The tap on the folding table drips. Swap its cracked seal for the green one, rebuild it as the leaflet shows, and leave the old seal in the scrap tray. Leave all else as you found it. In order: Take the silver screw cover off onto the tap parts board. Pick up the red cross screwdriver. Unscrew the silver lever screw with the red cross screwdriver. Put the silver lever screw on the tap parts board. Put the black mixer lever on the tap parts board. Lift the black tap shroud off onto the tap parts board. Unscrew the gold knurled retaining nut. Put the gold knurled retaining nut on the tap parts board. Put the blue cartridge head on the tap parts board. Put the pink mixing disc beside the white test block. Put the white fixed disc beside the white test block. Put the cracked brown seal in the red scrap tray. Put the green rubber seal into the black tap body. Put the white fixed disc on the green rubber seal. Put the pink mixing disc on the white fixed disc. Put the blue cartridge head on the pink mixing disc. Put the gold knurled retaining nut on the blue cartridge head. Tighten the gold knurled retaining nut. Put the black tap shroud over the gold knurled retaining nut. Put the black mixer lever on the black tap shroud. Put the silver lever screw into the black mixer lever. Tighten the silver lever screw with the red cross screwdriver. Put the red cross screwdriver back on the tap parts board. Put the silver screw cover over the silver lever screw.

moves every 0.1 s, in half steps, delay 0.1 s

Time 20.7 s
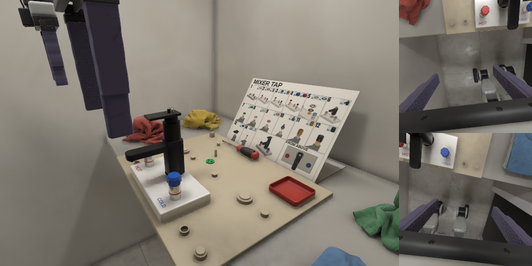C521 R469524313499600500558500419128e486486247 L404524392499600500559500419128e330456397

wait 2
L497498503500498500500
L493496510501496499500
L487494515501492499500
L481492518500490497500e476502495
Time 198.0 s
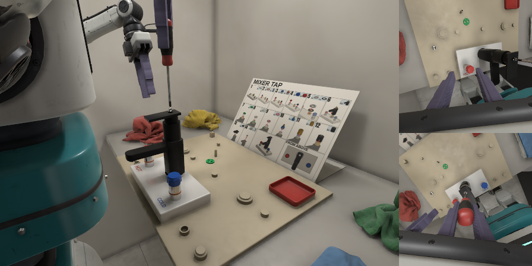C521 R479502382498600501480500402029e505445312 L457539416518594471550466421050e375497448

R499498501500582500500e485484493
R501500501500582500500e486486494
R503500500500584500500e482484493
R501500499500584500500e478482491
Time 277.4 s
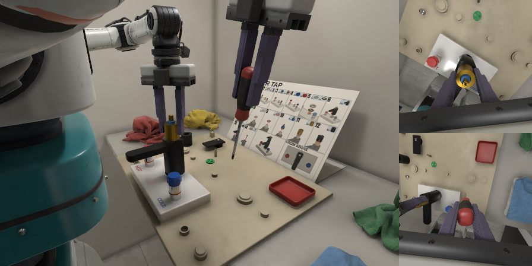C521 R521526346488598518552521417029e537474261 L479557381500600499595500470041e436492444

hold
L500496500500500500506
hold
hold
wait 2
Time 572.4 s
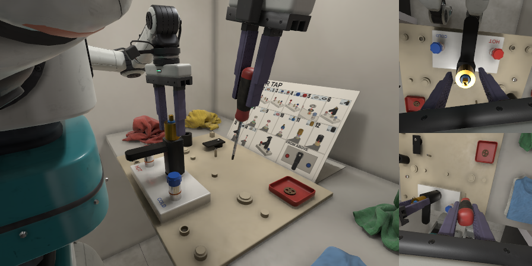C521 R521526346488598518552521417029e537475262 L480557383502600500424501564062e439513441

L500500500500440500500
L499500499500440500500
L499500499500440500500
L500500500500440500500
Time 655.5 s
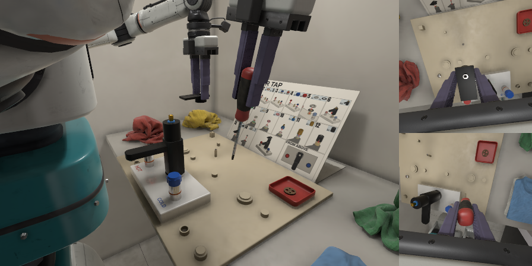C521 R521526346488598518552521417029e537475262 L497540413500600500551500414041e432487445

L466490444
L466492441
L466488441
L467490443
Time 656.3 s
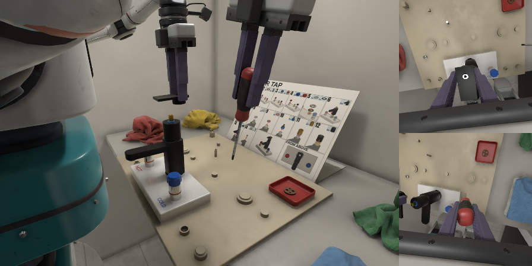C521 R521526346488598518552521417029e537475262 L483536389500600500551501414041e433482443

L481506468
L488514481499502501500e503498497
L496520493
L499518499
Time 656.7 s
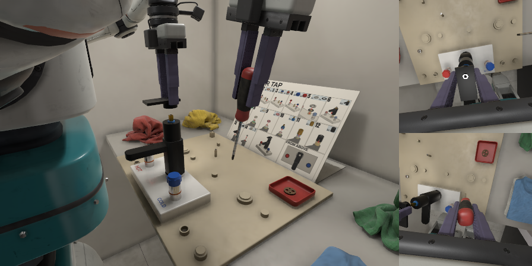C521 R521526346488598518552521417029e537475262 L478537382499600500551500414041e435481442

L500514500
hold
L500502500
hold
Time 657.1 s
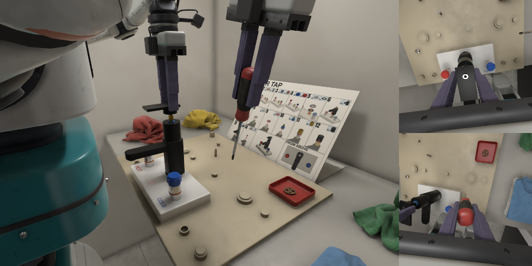C521 R521526346488598518552521417029e537475262 L478540382499600500551500414041e435482442

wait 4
L501500499
hold
L501502499
L501504501
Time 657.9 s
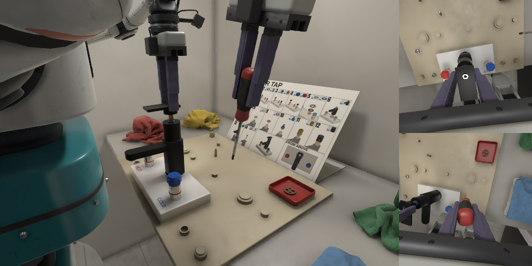C521 R521526346488598518552521417029e537475262 L478541382499600500551500414041e435482442

L501504501
L500504500
L500504500
L500504500
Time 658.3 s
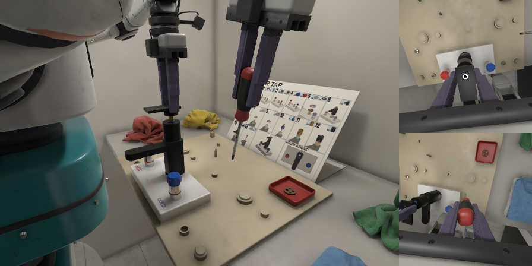C521 R521526346488598518552521417029e537475262 L479542382499600500551500414041e435482442

L499504499
L499504499
L499506499
L499508499
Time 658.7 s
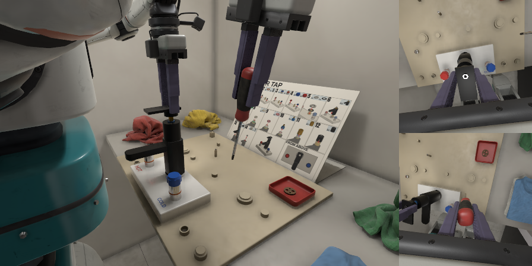C521 R521526346488598518552521417029e537475262 L479542382499600500551500414041e436483442

L500500500
hold
hold
hold
hold
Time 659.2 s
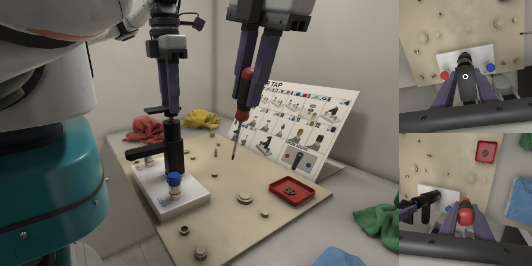C521 R521526346488598518552521417029e537475262 L479542382499600500551500414041e436483442

hold
L499500499
hold
L499500501
hold
L499502501
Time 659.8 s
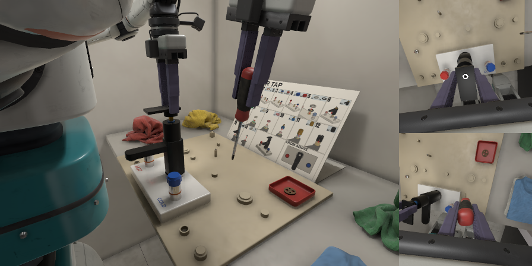C521 R521526346488598518552521417029e537475262 L478542382499600500551500414041e436483442

L500504500
L501506501
L500508503
L500500500
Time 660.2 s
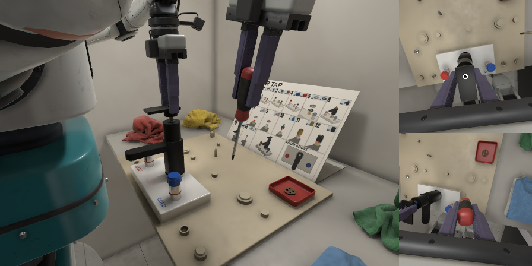C521 R521526346488598518552521417029e537475262 L478542382499600500551500414041e435483442

hold
hold
hold
hold
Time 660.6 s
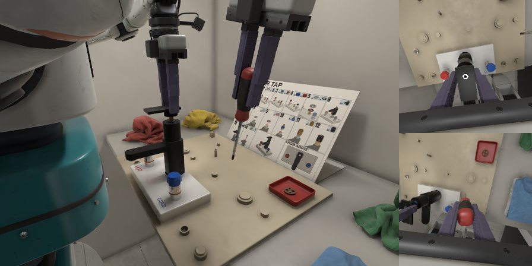C521 R521526346488598518552521417029e537475262 L478542382499600500551500414041e435483442

hold
hold
L500502500
L500504500
L500506500
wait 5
L499506499
L499506501
hold
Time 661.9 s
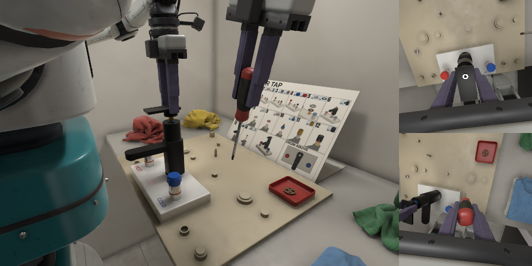C521 R521526346488598518552521417029e537475262 L478542382499600500551500414041e436483442

L500506503
L503506503
hold
L501506499
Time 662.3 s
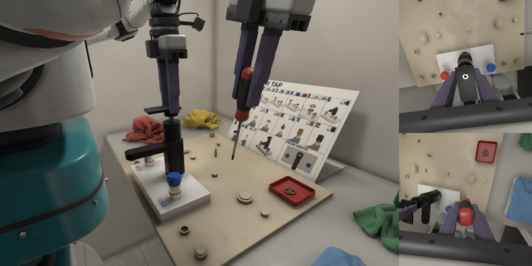C521 R521526346488598518552521417029e537475262 L479542382499600500551500414041e435483442

hold
L501506499
L500506497
hold
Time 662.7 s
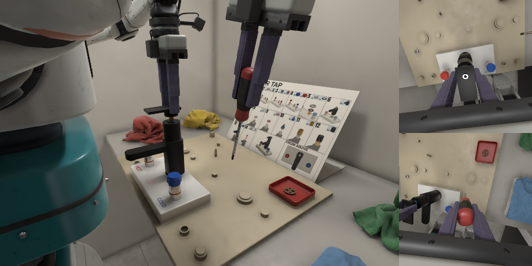C521 R521526346488598518552521417029e537475262 L479542382499600500551500414041e436483442

L499506496
L497506497
L497504500
L497506500
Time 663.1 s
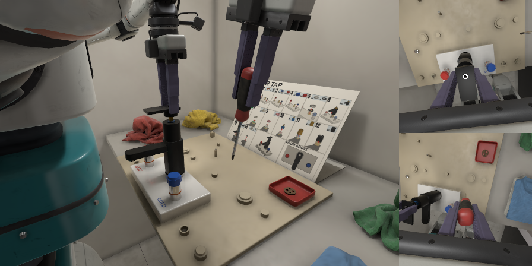C521 R521526346488598518552521417029e537475262 L478542382499600500551501414041e436483442

L497506500
L497506503
L498506504
L500506503
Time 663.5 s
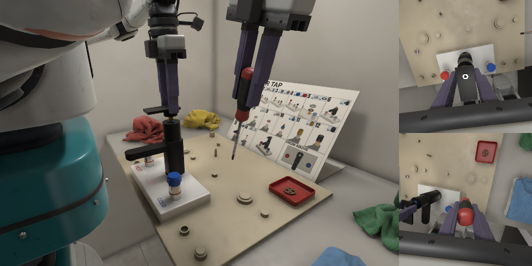C521 R521526346488598518552521417029e537475262 L478542382500600500551500414041e435483443

L501506501
L503506503
hold
L501506501
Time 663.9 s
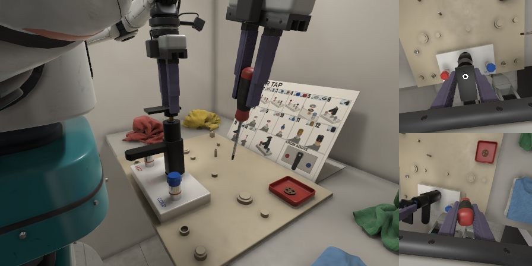C521 R521526346488598518552521417029e537475262 L479542382499600499551500414041e435483443

L501506499
hold
L501506499
L500506497
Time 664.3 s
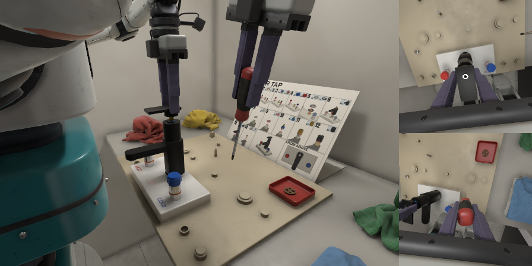C521 R521526346488598518552521417029e537475262 L479542382499600500551500414041e436483442

L499506496
hold
L499506499
L499506501
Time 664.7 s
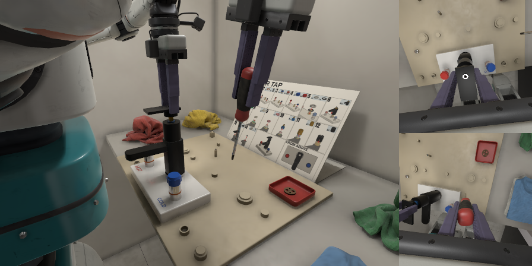C521 R521526346488598518552521417029e537475262 L478542382499600500551501414041e436483442

L501504501
hold
L500506500
hold
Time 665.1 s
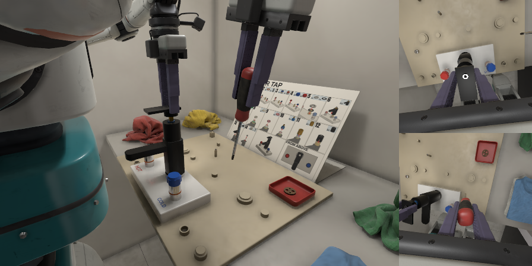C521 R521526346488598518552521417029e537475262 L479542382499600500551500414041e436483442

L500506500500504500500
L500506500500502500500
L500506500500496500500
L499506501500492500500
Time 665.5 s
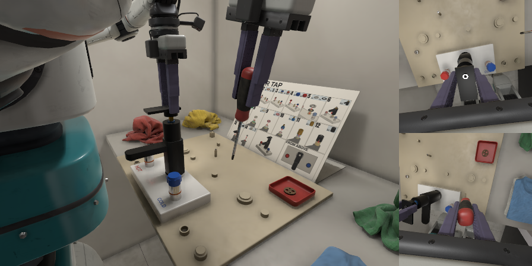C521 R521526346488598518552521417029e537475262 L478542382499600500550500414041e436483442

L501506501500496500500
L500506500500504500500
L500506500500508500500
hold
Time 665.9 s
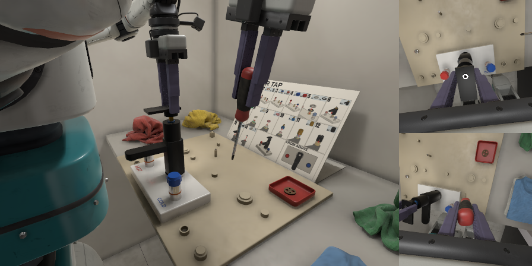C521 R521526346488598518552521417029e537475262 L479542382499600500551500414041e436483442

L499506499500498500500
L499506499500494500500
L500506500
L500506500499500501500
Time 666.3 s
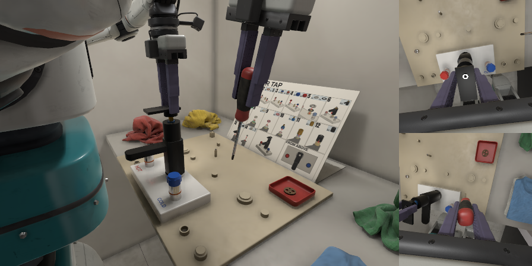C521 R521526346488598518552521417029e537475262 L478542382500600500552500414041e436483442

L500506500499506501500
L499506501500506500500
L499506501500500500500
L499506501500494500500
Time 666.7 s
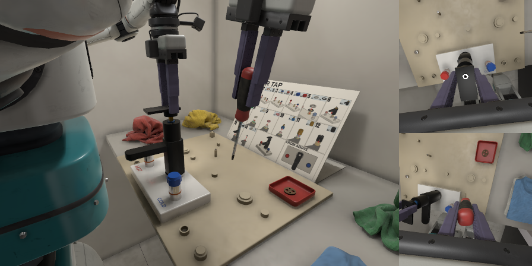C521 R521526346488598518552521417029e537475262 L478542382499600500550500413041e435483442

L500504503500494500500
L501506501500500500500
L501506501500506500500
L500506503
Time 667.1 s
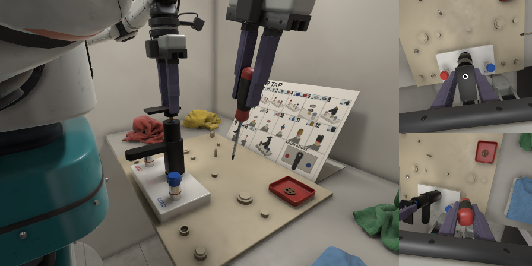C521 R521526346488598518552521417029e537475262 L479542382499600499551500414041e435483443

L501506501
L500506500500496500500
L500506500501492501500
L501506499500496500500
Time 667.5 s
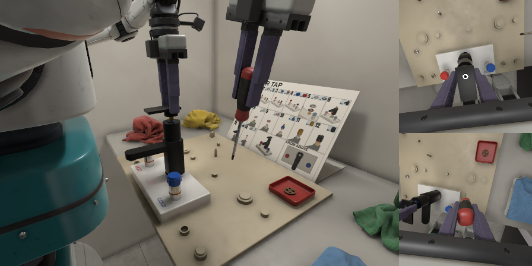C521 R521526346488598518552521417029e537475262 L479542382499600499552500414041e435484443

L501504499500504500500
L500506497500508500500
L499506496
L497506497500498500500
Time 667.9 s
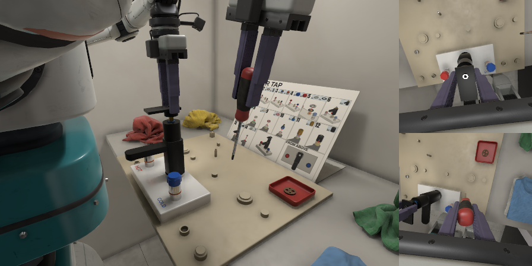C521 R521526346488598518552521417029e537475262 L479542382499600500550500413041e436484442

L499504499500494500500
hold
L499506501499502499500
L499506501499506499500
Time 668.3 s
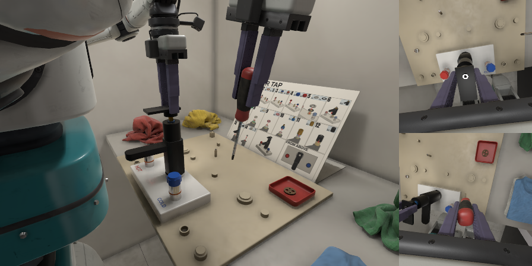C521 R521526346488598518552521417029e537475262 L478542382499600500552500415041e436483442

hold
L499506501500500503500
L497506503500494503500
L500506503500494500500
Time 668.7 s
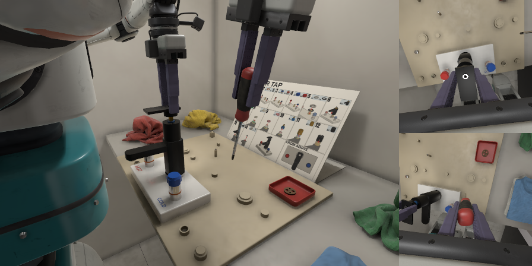C521 R521526346488598518552521417029e537475262 L478542382499600500551500414041e435484443

L500506503500500500500
L500506503501506501500
L501504504501506501500
L501506501500502500500
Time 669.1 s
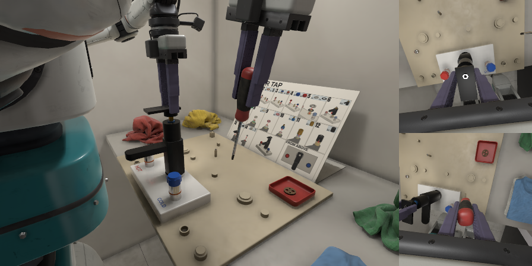C521 R521526346488598518552521417029e537475262 L478542382499600499550500414041e435484443

L501506499500494500500
hold
hold
L499506499500504500500
